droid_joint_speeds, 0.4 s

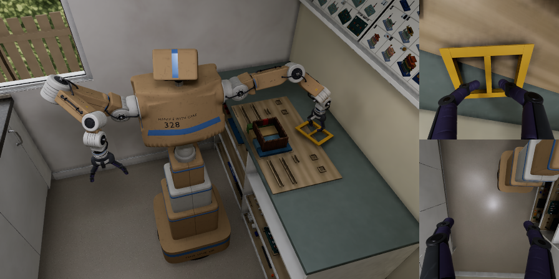R joints -8 133 17 136 -60 32 64, 255 -380 269, 0 0 -100, 0 100 0, 126, tips 0 -74 146, 0 74 147. L joints 7 103 -70 64 -37 28 95, 56 782 69, -11 11 -99, -92 -39 6, 34, tips 0 25 146, 0 -25 146. Torso joints 583. Base. Camera 1193 -177 1390, -66 18 -72, 27 96 -1

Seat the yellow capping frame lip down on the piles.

[0.00, 0.00, 0.00, 0.00, 0.00, 0.00, 0.00, 0.00, 0.000, 0.000, 0.000, 0.000, 0.000, 0.000, 0.00, -0.01, -0.01, 0.00, 0.01, -0.01, 0.01, 0.73, 0.000, 0.000, 0.000, 0.000, 0.000, 0.000, 0.000, 0.000, 0.000, 0.000]
